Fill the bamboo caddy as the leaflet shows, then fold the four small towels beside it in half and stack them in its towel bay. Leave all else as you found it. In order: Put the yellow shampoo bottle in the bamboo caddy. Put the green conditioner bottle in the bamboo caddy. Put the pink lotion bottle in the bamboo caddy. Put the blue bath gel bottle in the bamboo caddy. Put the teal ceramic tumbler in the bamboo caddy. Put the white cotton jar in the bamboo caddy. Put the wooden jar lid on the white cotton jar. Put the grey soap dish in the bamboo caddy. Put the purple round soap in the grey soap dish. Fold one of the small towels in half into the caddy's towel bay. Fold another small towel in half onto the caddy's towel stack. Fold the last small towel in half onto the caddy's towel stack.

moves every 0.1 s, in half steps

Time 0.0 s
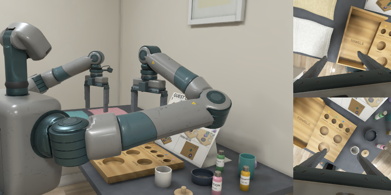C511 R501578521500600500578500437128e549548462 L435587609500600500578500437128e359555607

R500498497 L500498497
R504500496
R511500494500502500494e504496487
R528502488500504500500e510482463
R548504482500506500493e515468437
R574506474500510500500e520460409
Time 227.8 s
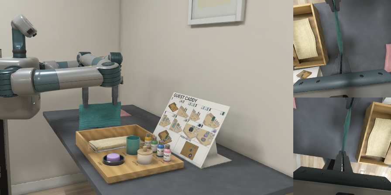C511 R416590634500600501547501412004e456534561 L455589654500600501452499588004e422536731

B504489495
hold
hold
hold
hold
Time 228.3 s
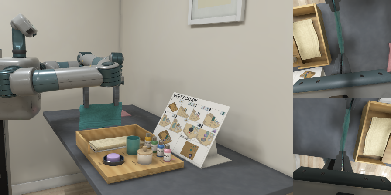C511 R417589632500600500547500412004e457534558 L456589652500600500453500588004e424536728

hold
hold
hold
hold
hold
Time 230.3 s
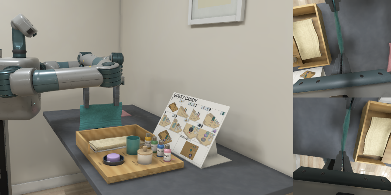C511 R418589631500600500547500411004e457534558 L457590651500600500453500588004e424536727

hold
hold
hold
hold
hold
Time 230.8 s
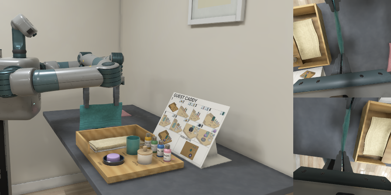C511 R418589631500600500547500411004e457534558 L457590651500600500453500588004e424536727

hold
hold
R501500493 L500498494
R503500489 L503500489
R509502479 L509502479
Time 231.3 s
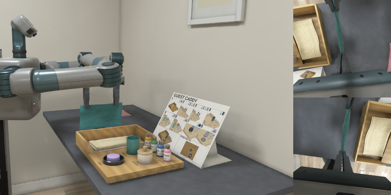C511 R418590631500600500547500411004e457534557 L457590651500600500453500588004e425536727

R515502467 L515504467
R523506453 L523504453
R530508443 L528506444
R532508437 L532508437
R534508435 L532508434
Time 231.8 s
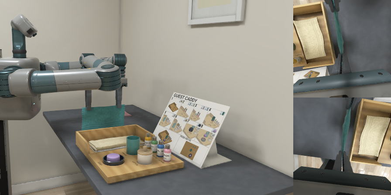C511 R423591622500600501546500411004e458537546 L462591642500600501453499588004e430537718

R532508434 L532508434499502499500
R532510434 L534508435
R532512434497502500500 L532510437
R532514437 L532514437
R532520440500502500500 L531520438501500499500
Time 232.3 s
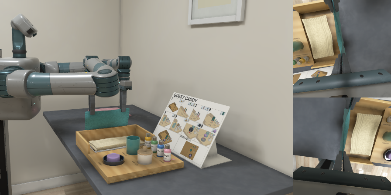C511 R430593608500600500546500411004e457540530 L469593629499600500454500589004e436538706

R530526443504500501500 L530526440503500500500e526508429
R528532444506500503500 L527530443504500501500e524506429
R527534446507500504500 L527534446506502503500
R527536446507502504500e472538413 L525536447507502501500
R525536447507502504500 L526536450509500503500
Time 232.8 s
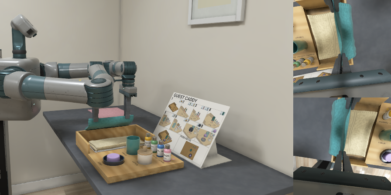C511 R436600597498600504546505411004e452548513 L475600617498600504454496589004e441540691

R525538447509500503500 L524536448509500503500
R525538447509500503500 L525536447509500503500
R525536447509500503500 L525536447509500503500
R525534447507500504500 L525536447509500503500
R525534447507500504500 L524536448506500503500
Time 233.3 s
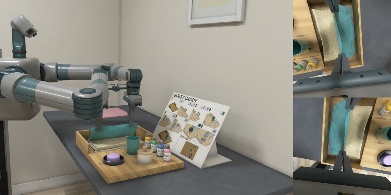C511 R442608585495599510546511412004e445555496 L481608606495599510454489588004e444543674

R527536448 L526536450504502501500
R527538448 L526538450
R526540450 L526538450
R521536457 L521534454501500499500
R517530464 L519528463
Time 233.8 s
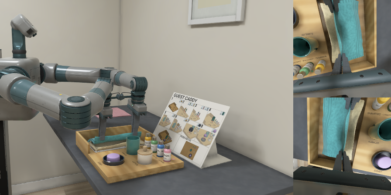C511 R447616575494599512546514412004e437560484 L486616595493599512455486588004e444548658

R512520473 L513520474
R508512483 L507514484
hold
hold
hold
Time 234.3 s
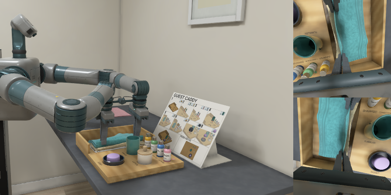C511 R450619571494599512546513412004e434561481 L488619591494599512454486588004e443550653

hold
hold
R499498501501500501500
R497498503 L497498503
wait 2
R497494506 L497494506
R497490506 L496490507
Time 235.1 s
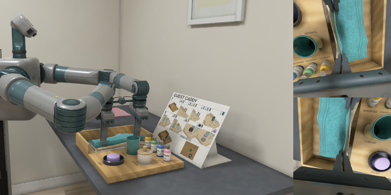C511 R449619571493599512546514412004e434562481 L488619591494599512454486588004e443550653

R495480509499502499500 L493480510499500501500
R490472513497502497500 L490472513497500500500
R488462519 L488462519496500499500
R486454523494500497500e525470529 L485454524496500499500e501474540
R485448527494500497500 L484450529496500499500
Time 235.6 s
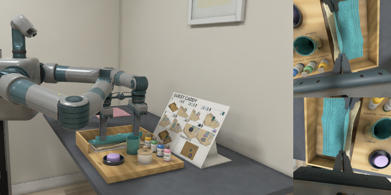C511 R448615573495599511545512412004e437559484 L487615593495599511454488588004e444547659

R482448530494500497500 L484448532493500499500
R481450532494500497500 L482450533493500499500
R480454536493500496500 L480452536491500497500
R478456537491500497500 L478454537493500496500
R477458539491500497500 L477458539493500496500
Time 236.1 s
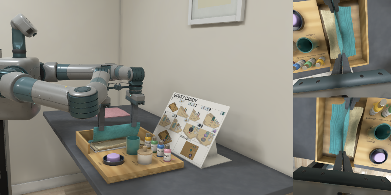C511 R445604580497600506546507411004e443551493 L484604600497600505454494588004e444542671

R477460542491500497500 L477460542493500496500
R477462542493500496500 L477462542491500497500
R476464543493500496500 L476464543
R474466545 L474466547496500499500e489482558
R473468549e523468560 L472468547
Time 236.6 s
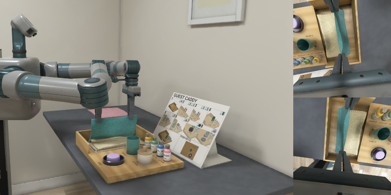C511 R440596589500600501546501411004e450545506 L480597609499600501454499589004e443539684

R472470550e518454553 L473470549
R472472550e514442552 L473472549
R472474550e513450551 L473474549
R476478543e510464551 L474476545
R478480537 L478480537
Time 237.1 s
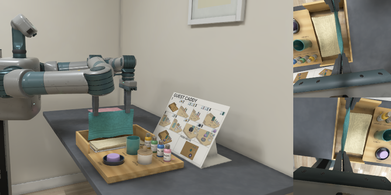C511 R435591599500600500546501411004e453535517 L474591619500600500454500589004e440535695

R484486526 L484486526
R489490517 L489490517
hold
R496496504499502499500 L496496504
hold
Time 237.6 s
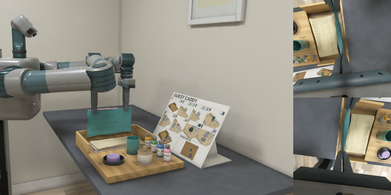C511 R433589602500600501546501411004e454533521 L473589622499600500454499589004e439534698

R497498500
hold
hold
hold
hold
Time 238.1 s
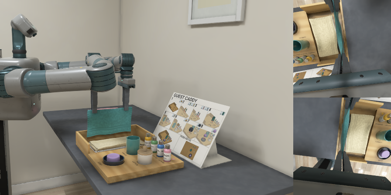C511 R433589602500600500545500411004e454533521 L472589623499600500454499589004e439534699

R499500499
hold
hold
hold
hold
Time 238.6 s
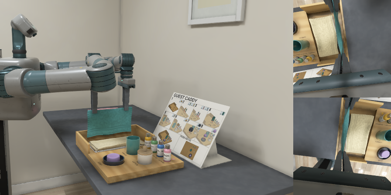C511 R434589602500600500545500411004e454533521 L472589623499600500454499589004e439534699

R497498500
hold
hold
hold
hold
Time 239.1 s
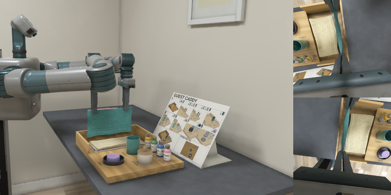C511 R433589602500600500545500411004e454533521 L472589623499600500454499589004e439534699

hold
R499500499 L499500499
R500502494 L501502496499500499500
R503508489 L504508490
R505512483 L507512484
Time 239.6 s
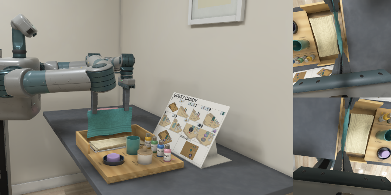C511 R434590601500600500545500411004e454534520 L473590622500600500453500589004e439535698

R509518479500498500500 L508518477
R512522473 L511522471499502499500
R513524469 L513524466
R515522464 L516522466
R517520464 L517518464
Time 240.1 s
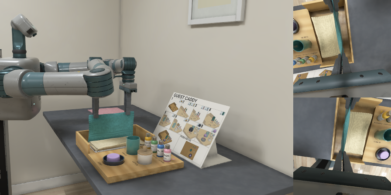C511 R436595596500600500546500411004e452538513 L476594616500600500454500589004e441538693

R517516464500500500500 L516516463501500499500
R517516464501500501500 L516514463
R517514464 L517516461503500500500
R517518464503500500500 L517516464
R517520464503500500500 L516520466503500500500
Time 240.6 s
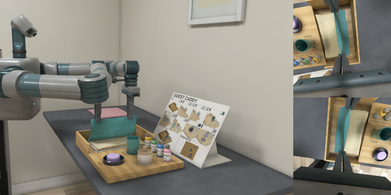C511 R440598589499600501547502412004e449542504 L479598609499600501454499589004e443539683

R516522466504500501500 L515522467504500501500
R515522467504502501500 L516524468504500501500
R515526470506502503500 L515524470504500501500
R513526471 L515526470504500501500
R513528471506500503500 L513528471504500501500
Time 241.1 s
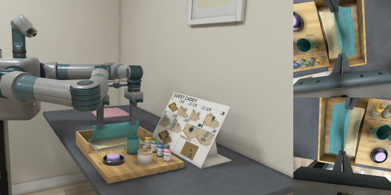C511 R444604581498600505546506411004e444547494 L483603602498600504454495589004e444542673

R512528473506500503500 L512528473506500503500
R513530474506500503500e475520462 L511530474506500503500
R512532476506500503500 L511530474506502503500
R511532477506500503500 L509532476506502503500
R511534477506500503500 L511534477
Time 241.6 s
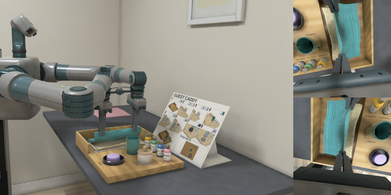C511 R447610575495599509546510412004e439552486 L486610596495600508454490588004e444545662

R509536479 L509536479506500500500
R511536480504500501500 L509534481
R508532483 L507530484503500500500
R505526486 L505526486
R503518491 L504518490501500501500
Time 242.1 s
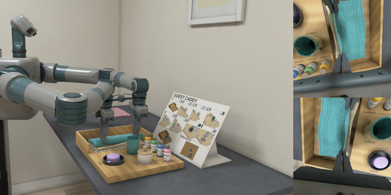C511 R449618571494599512546513412004e435556481 L488617591494599511454488588004e444549654

R501512496501500501500 L503512494
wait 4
L497498503
hold
R497498503
hold
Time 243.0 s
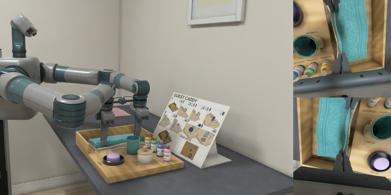C511 R450619570493599513546514412004e434557480 L489619590494599512454487588004e443550652

hold
R497498503500500500514 L497498503500500500514
R499496501500500500511 L497496503500500500511
hold
hold
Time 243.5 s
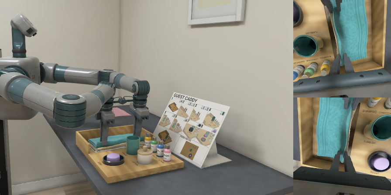C511 R450619570493599513546514412015e434557480 L489619591494599512454487588015e443550652

R497496500500500500511 L497496500500500500511
R499496499 L499496499
R500496497 L498496496
R501496496499502499500 L501496496
R501488493497502497503 L501488496500500500504
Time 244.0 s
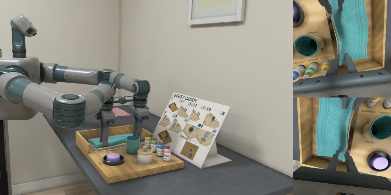C511 R450619570494599513546514412029e434557480 L489619590494599512454487588031e443550651

R501472493493502496500 L503474494497500497500
R500454497489500495505 L500454497491500495504e505474515
R496438507487500493500 L496438504487500493500
R489430517484500493504e535450542 L489428517486500492504
R485426527483500492500 L485426527484500493500
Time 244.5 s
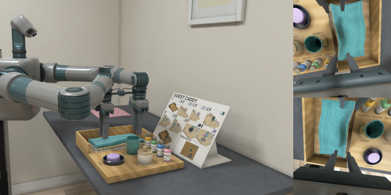C511 R450609570498600505546505411038e437551483 L489609590498600505454494589038e444545657

R480432539487500493500 L478434540487500493500
R475444553 L475444553
R472458564496500499504 L471458563496500499504e498478578
R469466570 L469466570
R469470573500500500503 L471470574499500501503
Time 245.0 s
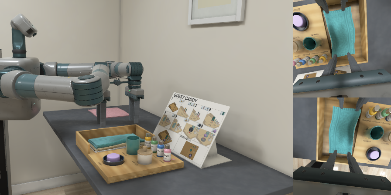C511 R445599582500600500546499411045e446542497 L484599601500600500454500589046e444539674

R468472574500500500500 L469470576
R467472576 L468470574
R467470576 L468468574
R469470576500500500505 L468470574501500501505
R469470576 L468470574
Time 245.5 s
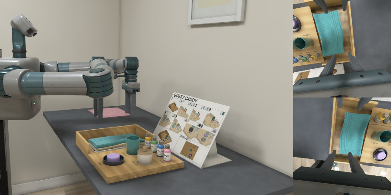C511 R439593597500600499546499411050e452538513 L478593617500600500454500589050e441537691

R471472569 L469472570
R473476560 L473476560e482486554
R479482546 L480480547
R485488530 L487486531
R491492519501500501504 L491490519500500500504
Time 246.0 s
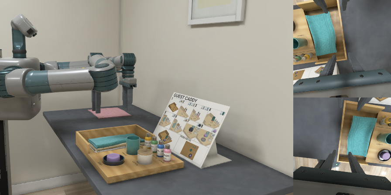C511 R435589607500600499546499411050e455534527 L474589627500600500454500589050e437535702

hold
L496498502500500500497
R497498500501500499497
hold
L497498500
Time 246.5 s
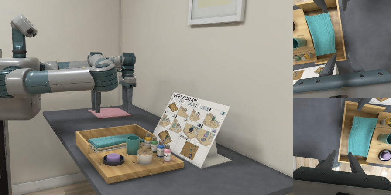C511 R435589608500600500546500411051e456534528 L474589628500600500454500589052e437534703

hold
hold
B500502500
B498509501
B495519503
B493529506
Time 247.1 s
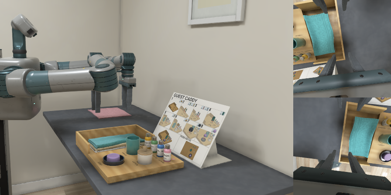C511 R434589610500600501546500411051e455534531 L473589630500600501454499589052e435534707

B491538508
B489546509
B487554510
B485560512
B484564513
